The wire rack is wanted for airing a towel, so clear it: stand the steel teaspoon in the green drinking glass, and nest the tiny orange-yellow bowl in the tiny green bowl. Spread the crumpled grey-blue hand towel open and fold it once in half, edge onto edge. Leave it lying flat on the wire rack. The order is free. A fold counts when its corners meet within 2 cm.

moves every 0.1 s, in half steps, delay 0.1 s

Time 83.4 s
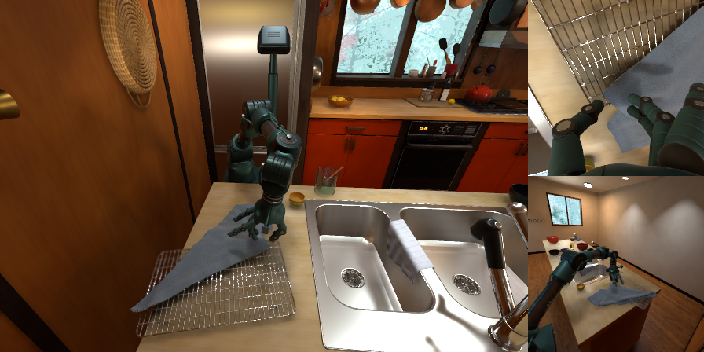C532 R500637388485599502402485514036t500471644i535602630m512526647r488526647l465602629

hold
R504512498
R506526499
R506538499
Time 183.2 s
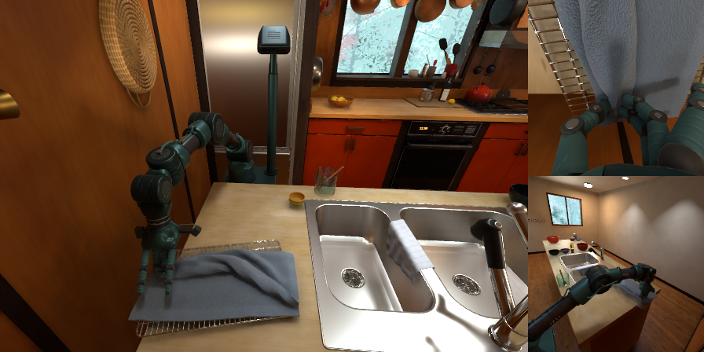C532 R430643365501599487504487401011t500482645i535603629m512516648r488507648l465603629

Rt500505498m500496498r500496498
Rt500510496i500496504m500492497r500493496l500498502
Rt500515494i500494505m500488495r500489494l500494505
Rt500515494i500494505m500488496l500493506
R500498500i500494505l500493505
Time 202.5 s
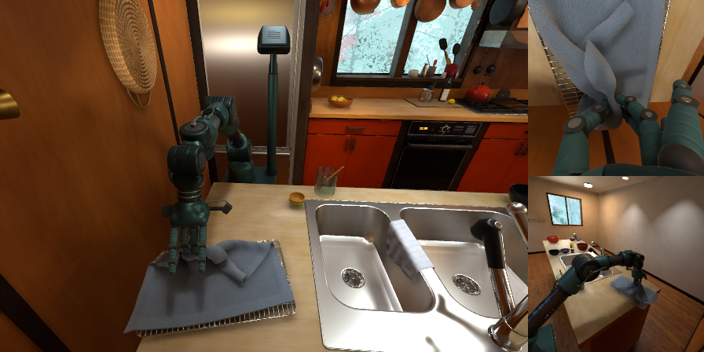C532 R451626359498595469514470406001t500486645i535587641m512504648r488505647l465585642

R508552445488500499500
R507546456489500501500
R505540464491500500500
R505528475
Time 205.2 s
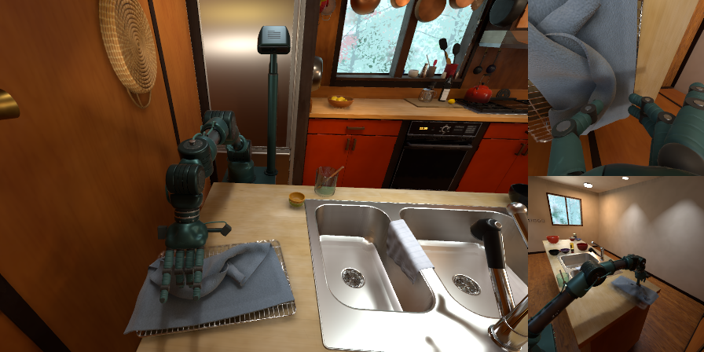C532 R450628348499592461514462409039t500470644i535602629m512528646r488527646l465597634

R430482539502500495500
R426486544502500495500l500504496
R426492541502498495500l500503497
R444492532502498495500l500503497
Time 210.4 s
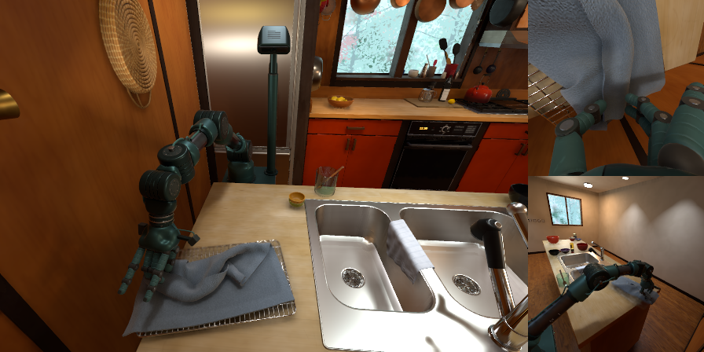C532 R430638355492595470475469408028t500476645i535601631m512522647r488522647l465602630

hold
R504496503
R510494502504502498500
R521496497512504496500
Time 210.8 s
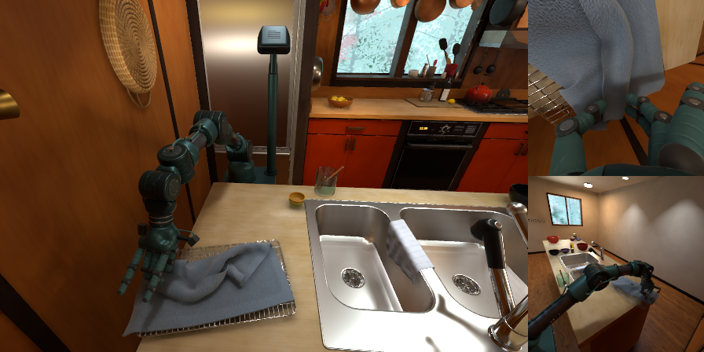C532 R431638355492595471475470408028t500476645i535601631m512522647r488522647l465602630

R526502489520504495500
R526504489520504495500
R519504493516504496500
R513502496
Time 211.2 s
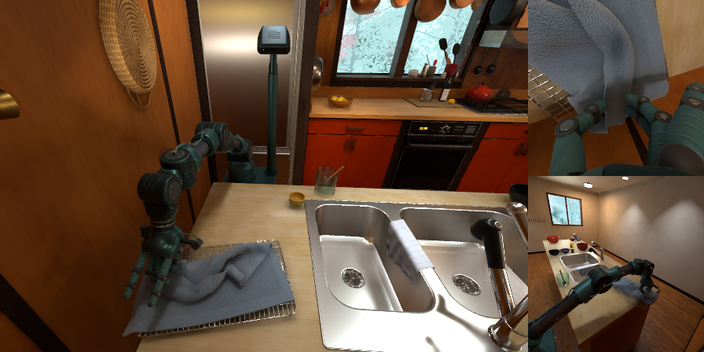C532 R436638354495598482471482406028t500476645i535601631m512522647r488522647l465602630

R506504499504500498500
hold
hold
hold
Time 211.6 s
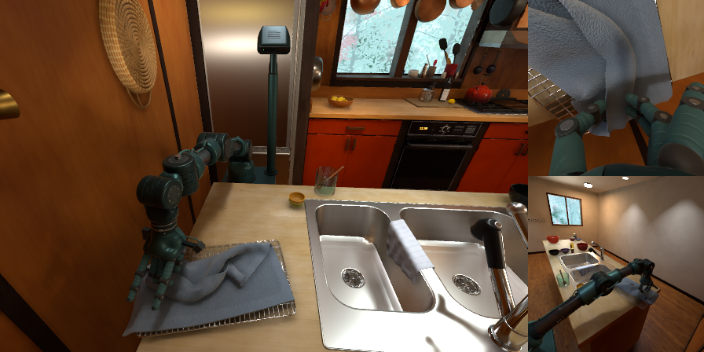C532 R437638353496599485471484406028t500476645i535601631m512522647r488522647l465602630

hold
R500504500
R500508500
R500512500
R501514502
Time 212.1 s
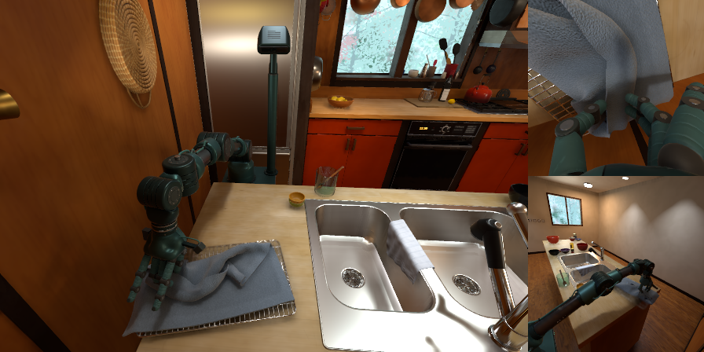C532 R437639353496599485471484406028t500476645i535601631m512522647r488522647l465602630

R501512502
R500508500
hold
hold
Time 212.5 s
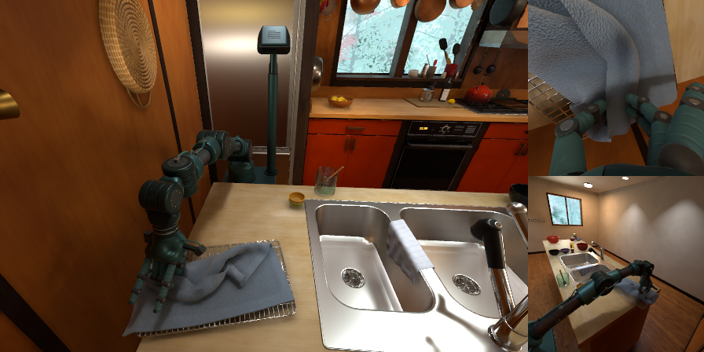C532 R437642354496599485471484406028t500476645i535601631m512522647r488522647l465602630

R500500500
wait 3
R500502500
hold
hold
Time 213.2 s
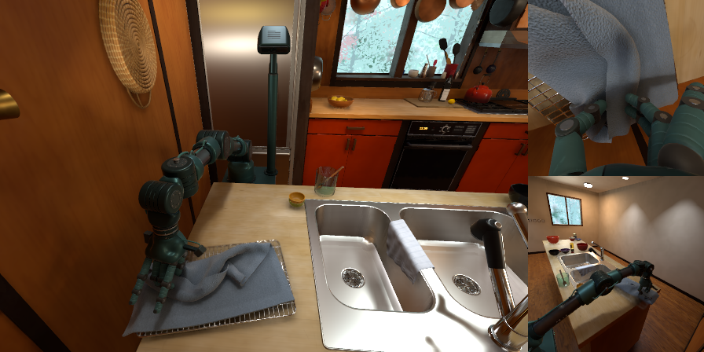C532 R437642354496599485471484406028t500476645i535601631m512522647r488522647l465602630

hold
Rt500504500i500502498m500496500r500496500
Rt500505500m500495500r500495500
Rt500505500m500495500r500495500
Rt500505500m500494500r500495500
Rt500505500m500494500r500495500
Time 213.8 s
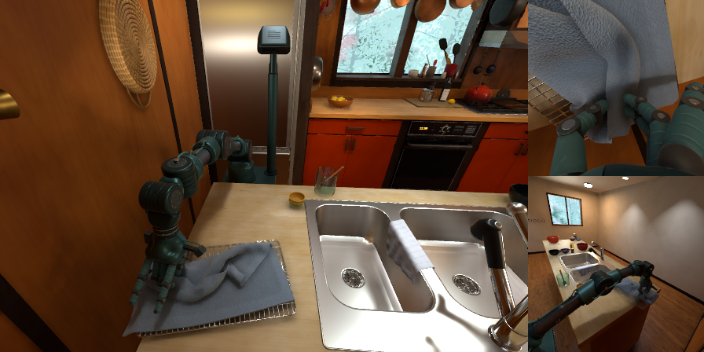C532 R437642354496599485471484406020t500480645i535600631m512517647r488517647l465602630

Rt500505500m500494500r500495500
Rt500505500m500494500r500494500
Rt500506500m500494500r500494500
Rt500506500m500494500r500494500
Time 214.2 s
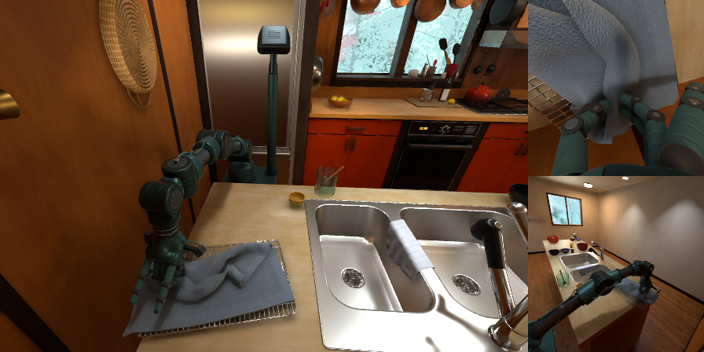C532 R437642354496599485471484406009t500484645i535600631m512511647r488512647l465602630

Rt500506499m500493499r500494499
Rt500507499m500493499r500493499
Rt500502499m500492499r500493499
Rr500493499
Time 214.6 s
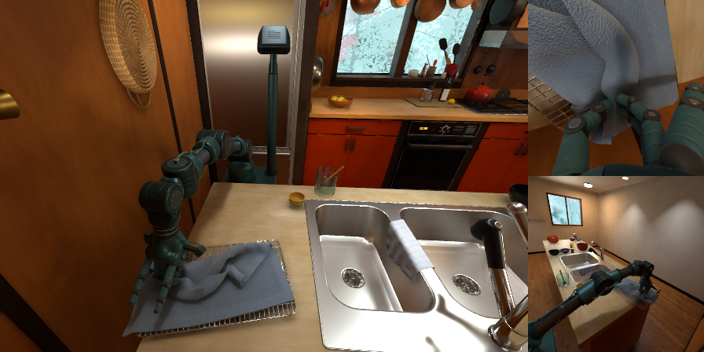C532 R437642354496599485471484406003t500486645i535600631m512507648r488508648l465602630

Rt500503499m500496499r500497499
Rt500510497i500501499m500493497r500494497l500499500
Rt500515494i500498501m500490494r500491495l500496503
Rt500517493i500495504m500488494r500489495l500494505
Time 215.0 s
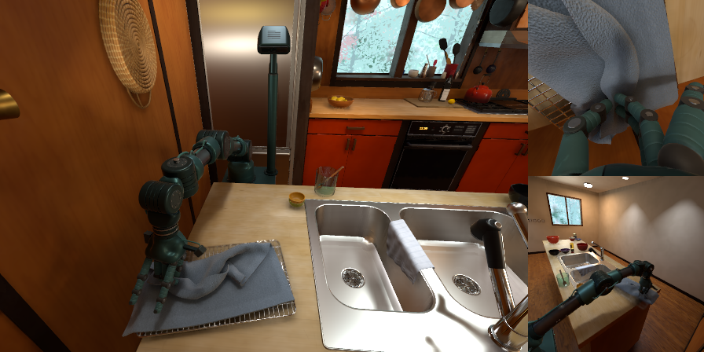C532 R437642354496599485471484406001t500486646i535599632m512504648r488505647l465600632

Ri500494505r500489495l500494505
R500500500i500495503l500496503
R500496500i500497502l500497502
R499484503i500498501l500497502
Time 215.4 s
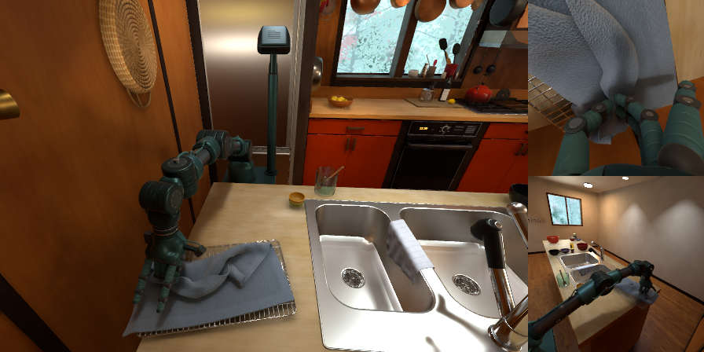C532 R437642354496599485471484406000t500487645i535591639m512504647r488504647l465592638

R500470504i500494503l500497502
R501462506l500497502
R501466506i500494503
R500478504i500494503
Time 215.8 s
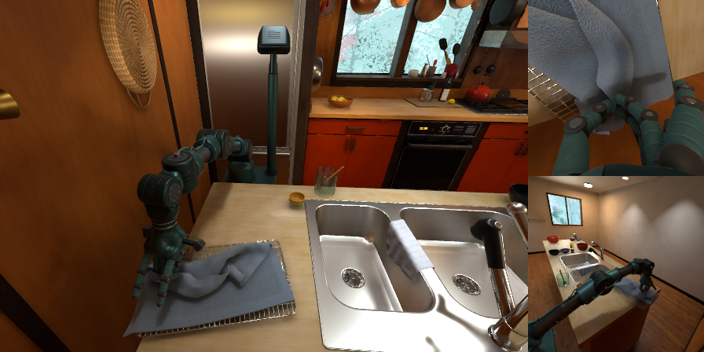C532 R437635355496599485471484406000t500487645i535585642m512504647r488504647l465588640

R499490503i500494503
Ri500495502
hold
hold
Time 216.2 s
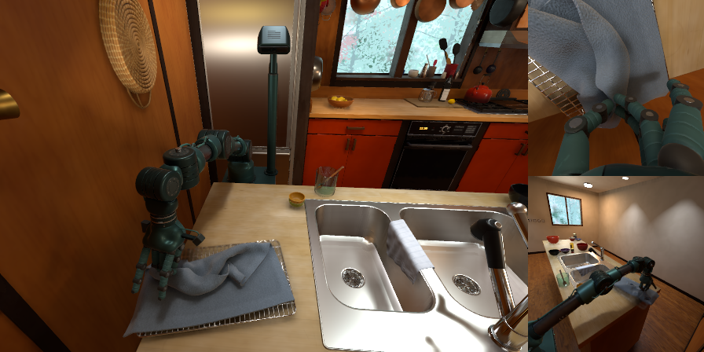C532 R437633355496599485471484406000t500487645i535578645m512504647r488504647l465588641

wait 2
R495492503498496501500
R487480504495492503500
R476462510489484505500
R468448511486478507500
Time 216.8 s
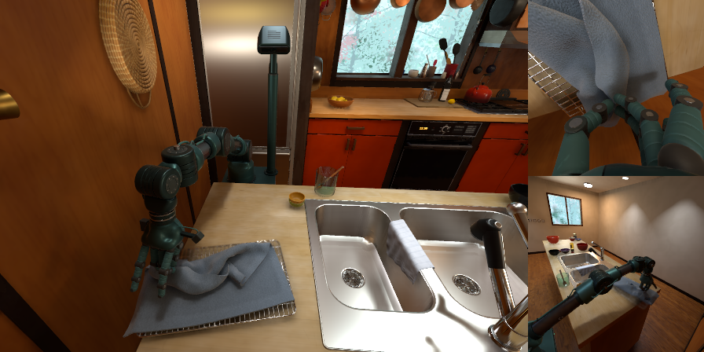C532 R435631356495598482475482405000t500487645i535578645m512504647r488504647l465588641

R459436511484472508500
R455434509485470510500
R456438506487468511500
R459444503490470512500
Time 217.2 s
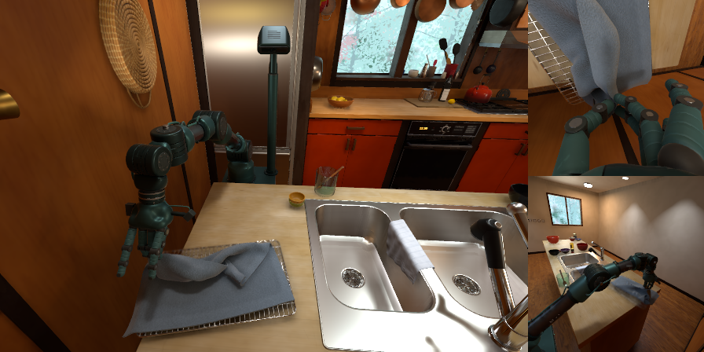C532 R427618357493595471496470405000t500488645i535578645m512504647r488504647l465588641

R469458500492476511500
R479472499495484507500
R488488499497492504500
R496498500
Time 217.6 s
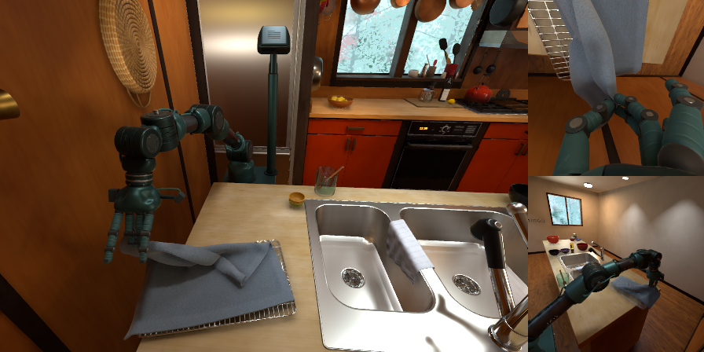C532 R420610357492593465513466407000t500488645i535578645m512504647r488504647l465588641

hold
hold
hold
hold
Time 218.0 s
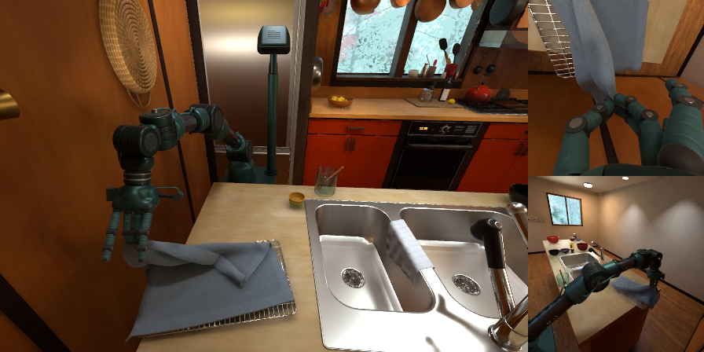C532 R420610358492593465514466407000t500488645i535578645m512504647r488504647l465588641

hold
hold
hold
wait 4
R502504490498500501500t500518492m500486493r500488494
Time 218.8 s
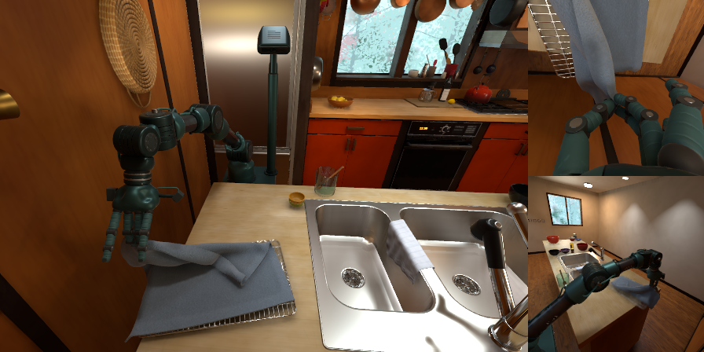C532 R420610358492593465513466407000t500488645i535578645m512504647r488504647l465588641

R505508479496500500500t500518491m500485492
R508518462492498502500r500487493
R510522448487498502500t500518491
R513532440487496502500
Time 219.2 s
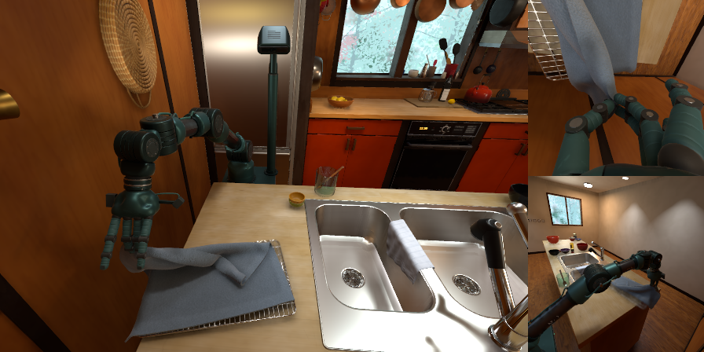C532 R422613350492591460515461409000t500488645i535578645m512504647r488504646l465588641

R512540438486496503500
R511550441486498503500
R511554445486498503500
R509560451487498502500
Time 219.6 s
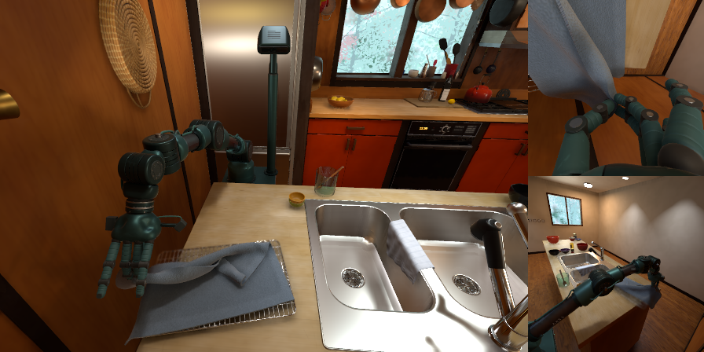C532 R424623338491587451517453413000t500488645i535578645m512504647r488504646l465588641

R509562455490496503500
R507560465
R506556472496498502500
R502546481496498502500
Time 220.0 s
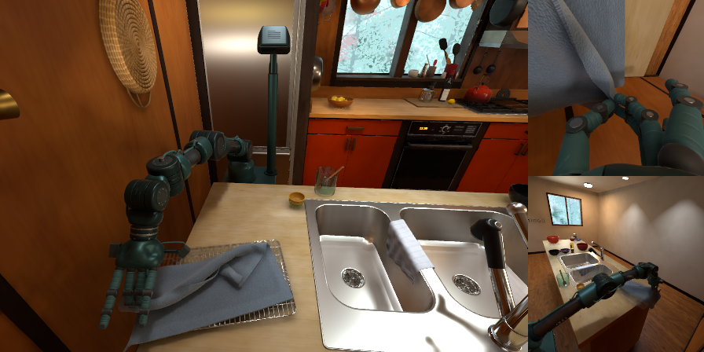C532 R426635330491585447519450416000t500488645i535578645m512505647r488504646l465588641

R501536488
R500522496
R501512497
R499504498
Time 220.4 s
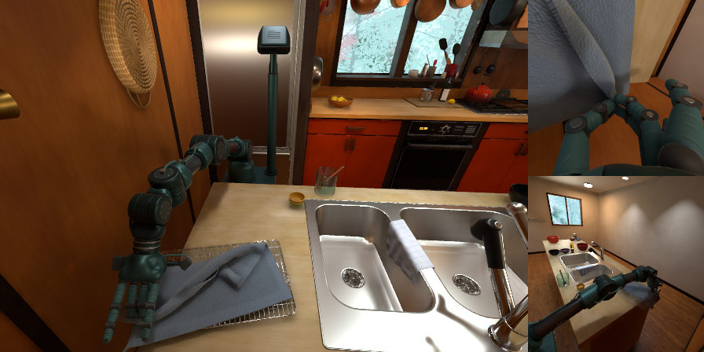C532 R426641329491584446520449416000t500488645i535578645m512505647r488504646l465588641

hold
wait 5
Rt500516492i500502500m500487493r500489494
Rt500506496i500510495m500498497r500499498l500506496
Rt500494499i500515492m500511499r500512500l500511492
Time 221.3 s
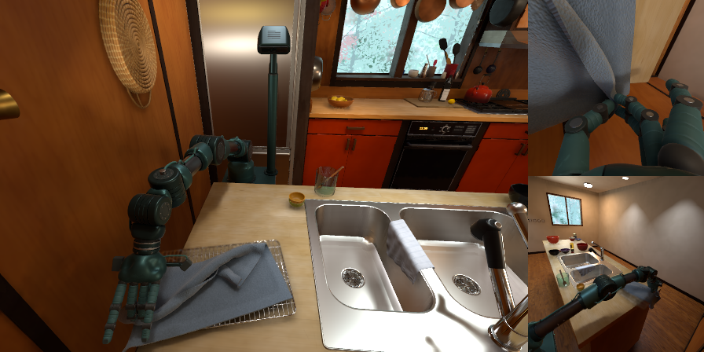C532 R426641328491584446520449416000t500489644i535581644m512505647r488505646l465589640

Rt500488500i500517490m500516500r500516501
Rt500486500i500514490m500516500r500516500
Rt500490500i500509493m500509500r500509500l500505496
Rt500495500l500504496
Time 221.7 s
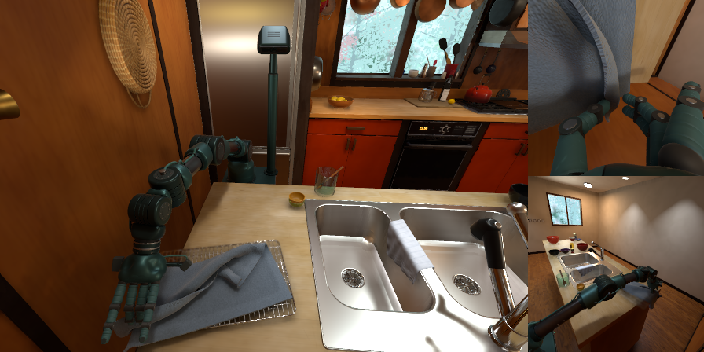C532 R426641328491584446520449416024t500478644i535597634m512521646r488521646l465599633

Rl500504496
Rt500498500i500503497m500502500r500502500l500504497
R501496502l500502498
R501492506i500502498l500504496
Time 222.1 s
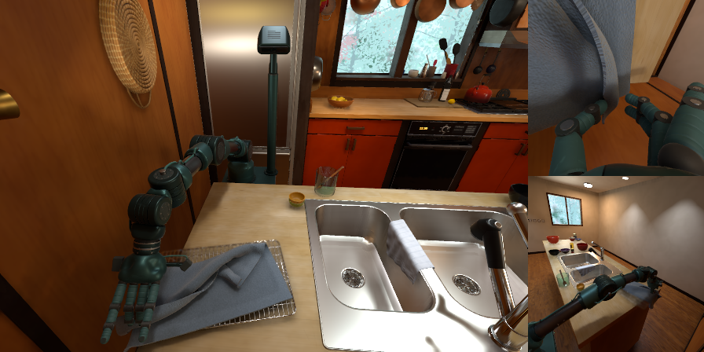C532 R426641328491584446520449416028t500476644i535600631m512523646r488523646l465601631

R500486509i500504497l500502498
R497484508
R496486506i500502498
R500494504
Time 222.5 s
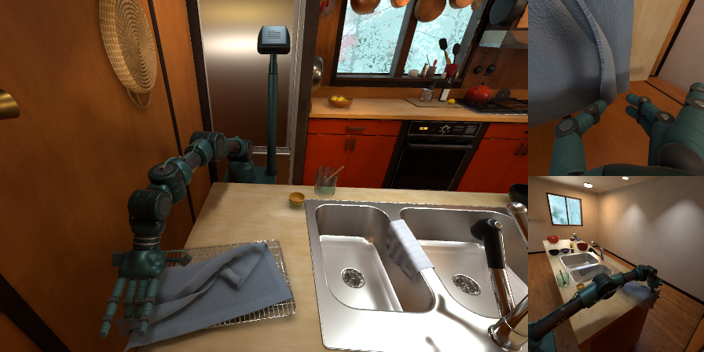C532 R426638330491584446520449417030t500476644i535603629m512523646r488523646l465603629

R501498502
hold
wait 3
R500494509
R498490519
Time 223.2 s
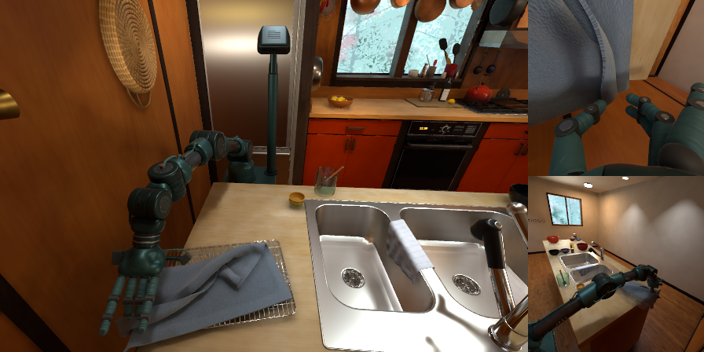C532 R426638330491584446520449416030t500475644i535603629m512523646r488523646l465603629

R502482535
R511486548504502498500
R525488559504502496500
R536498563507502496500
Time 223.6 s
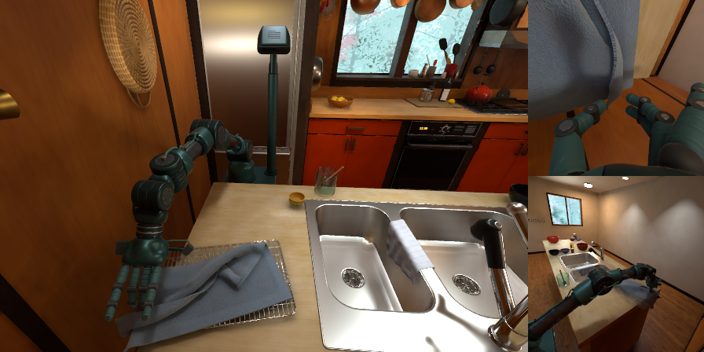C532 R427635338491584447519449416030t500475644i535603629m512523646r488523646l465603629

R544500565509502496500
R544506561509502496500
R532516547507502496500
R522528531505502497500
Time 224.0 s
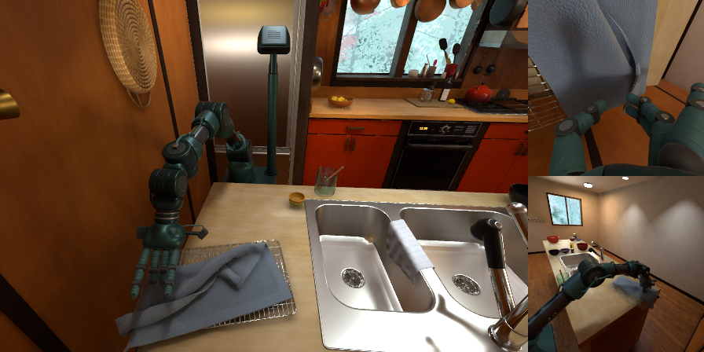C532 R435635351493587452517453413030t500475644i535603629m512523646r488523646l465603629

R510534515
R504532504
R500522500
R500512500
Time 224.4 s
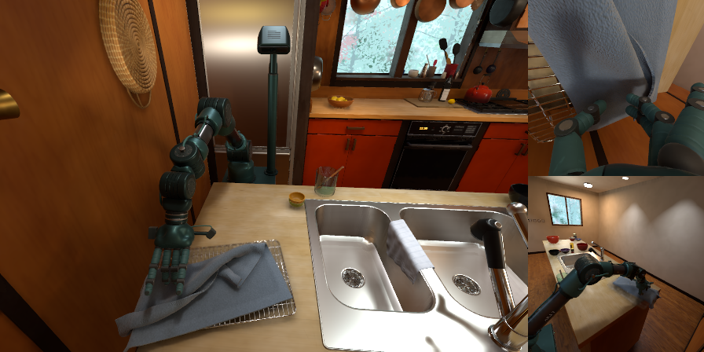C532 R437642354493588453515454412030t500475644i535603629m512523646r488523646l465603629

R500504500
Rt500499501
R500502500
Rt500498501
hold
R498502510
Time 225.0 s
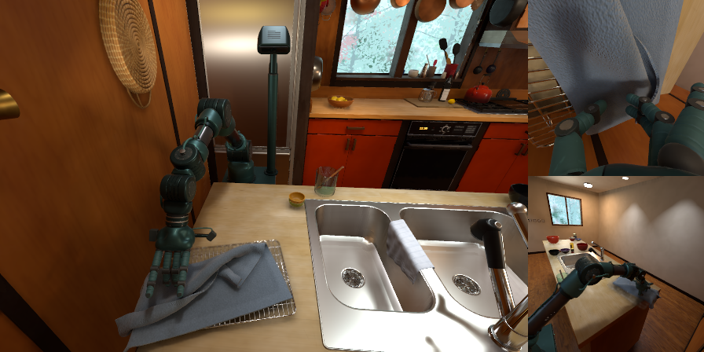C532 R437643354493588453516455412029t500476644i535603629m512523646r488523646l465603629

R497502521t500497501
R498502532
R498502541
R497502544t500496501
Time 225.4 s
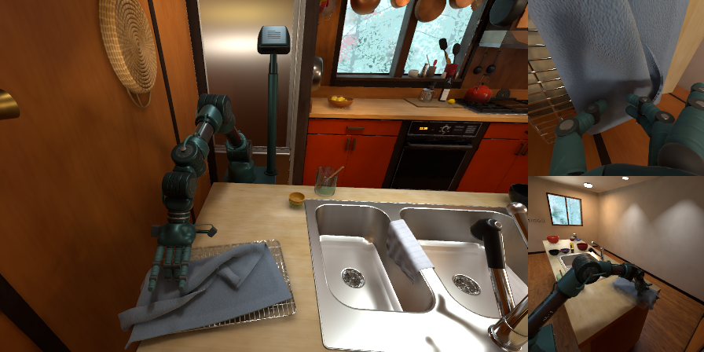C532 R437643360493588453516454412029t500476644i535603629m512523646r488523646l465603629

R497500544
R499498534t500495501
R501492524
R509472513
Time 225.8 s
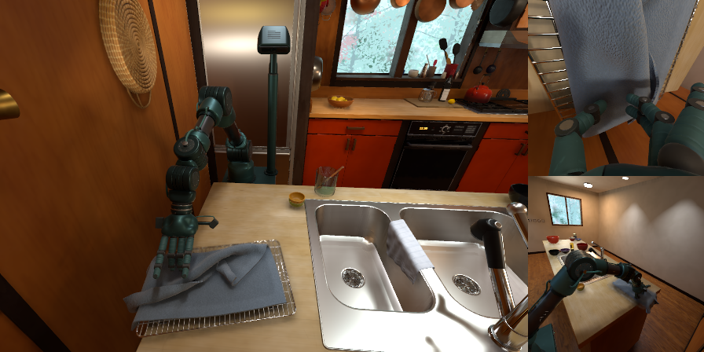C532 R437642368493588453516454412030t500475644i535603629m512523646r488523646l465603629

R515452508501500502500t500496501
R517448503t500499500
R513458500t500502500
R509476500
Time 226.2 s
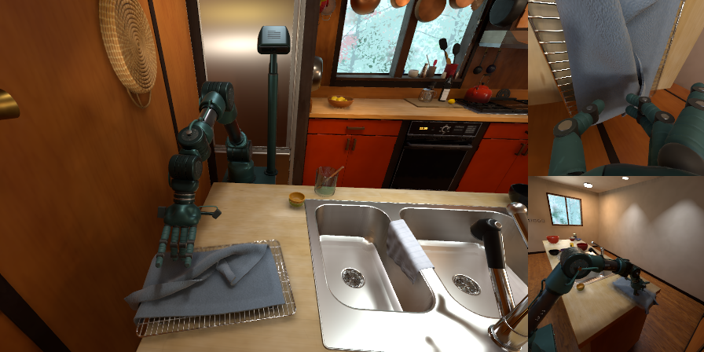C532 R440633369493588453516455412033t500473645i535603629m512523646r488523646l465603629

hold
hold
hold
hold
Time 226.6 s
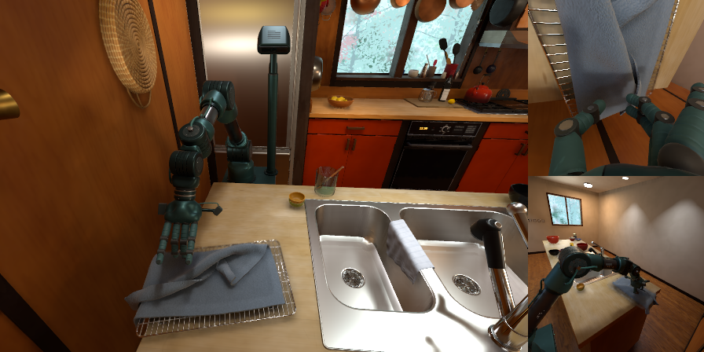C532 R440632369493588453516455412031t500474645i535603629m512523646r488523646l465603629

hold
hold
hold
hold
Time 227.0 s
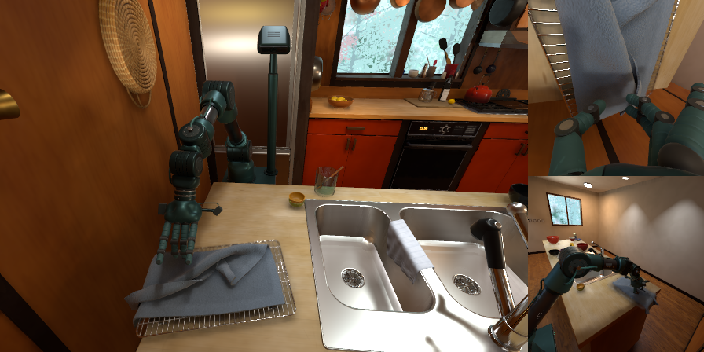C532 R440632369493588453516455412031t500474645i535603629m512523646r488523646l465603629

hold
R504500498
R521500494501500497500
R546500489503500496500
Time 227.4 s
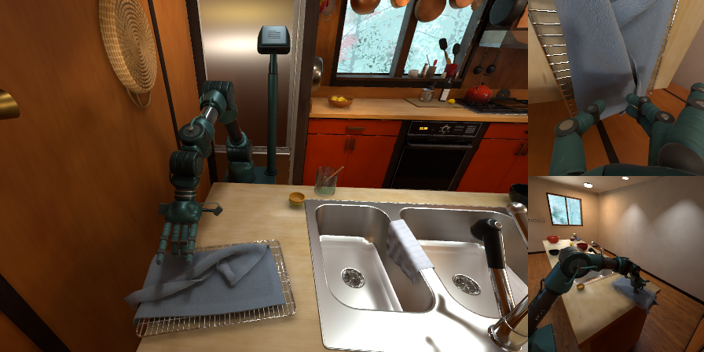C532 R442632368493588453516455412031t500474645i535603629m512523646r488523646l465603629

R580500481504498494500
R607500472505498491500
R624502467505498488500
R628502466505498488500
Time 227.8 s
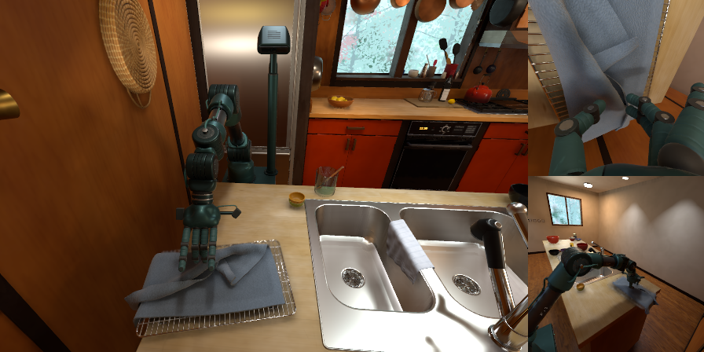C532 R462632363499590456514457411031t500474645i535603629m512523646r488523646l465603629

R626502467505498488500
R621502469504498489500
R606512479503498492500
R589522487502498495500
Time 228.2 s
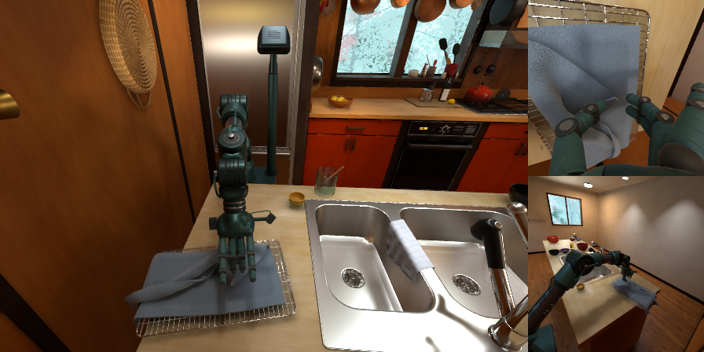C532 R487633357506591459512459410031t500474645i535603629m512523646r488523646l465603629

R569534495
R550540502
R536540505
R524534504
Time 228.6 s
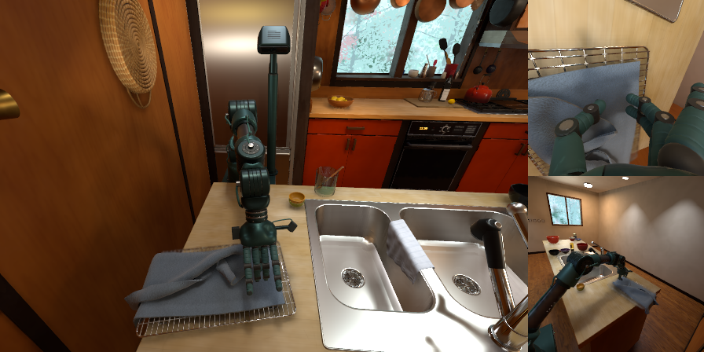C532 R499640357507591460512459409031t500474645i535603629m512523646r488523646l465603629

R510522502
R503514501
R501506502
hold
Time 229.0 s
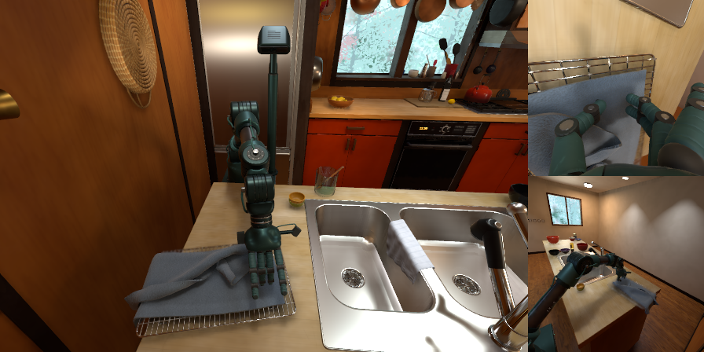C532 R501643357507591460512459410030t500475644i535603629m512523646r488523646l465603629

Rt500499500
hold
R502502499
R510502502
R520502504501498497500t500498500
R529502505
R537502506501500497500t500497500
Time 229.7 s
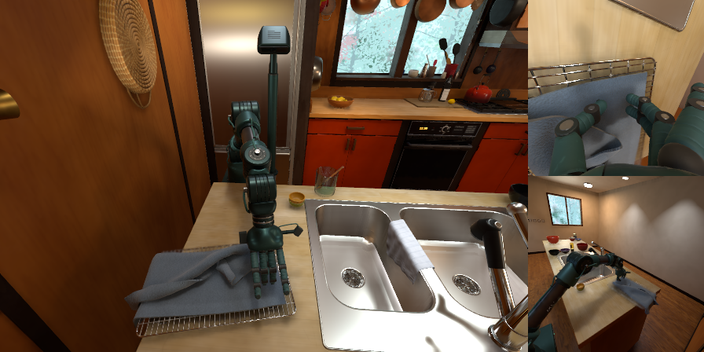C532 R503644358508591460512459409029t500476644i535603629m512523646r488523646l465603629

R542502508
R539502507501500497500
R532500506t500497501
R522494505
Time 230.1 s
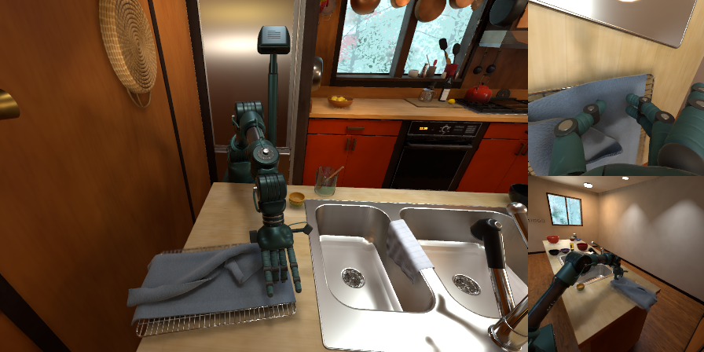C532 R512644360510591461512460409030t500475644i535603629m512523646r488523646l465603629

R510474502
R499454498
R490438498t500500501
R490436498t500501500
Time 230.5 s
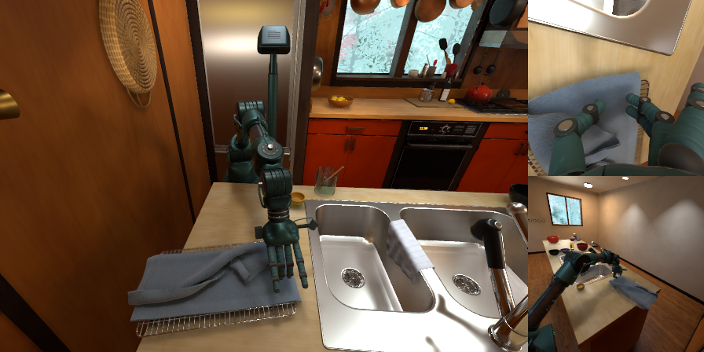C532 R513637360510591461512460409032t500473645i535603629m512523646r488523646l465603629

R493442499
R493458499
R496478500
R497492499
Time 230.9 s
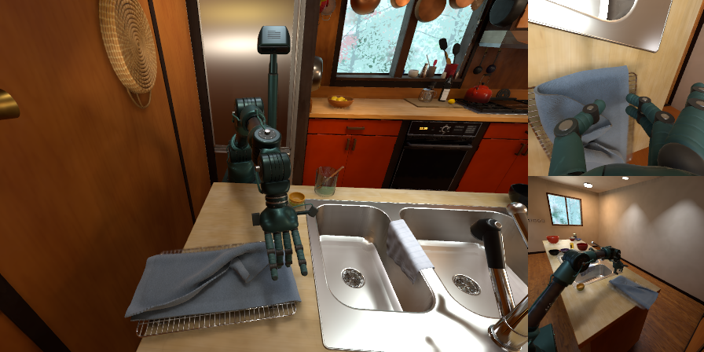C532 R511627360510591461512460409031t500474645i535603629m512523646r488523646l465603629

hold
hold
R496502500501506497500t500499500m500502500r500502500
R490504498501512497500t500498500m500503500r500503500
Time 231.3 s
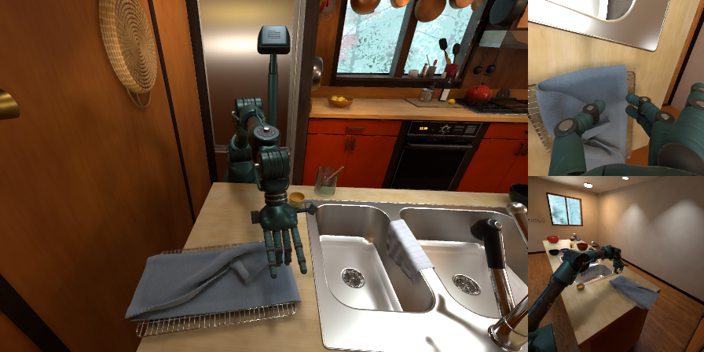C532 R511626360510591461510460409032t500474645i535603629m512524646r488524646l465603629

R481504498505520497500
R477506498507528496500
R470508497509536496500
R470508497509538496500
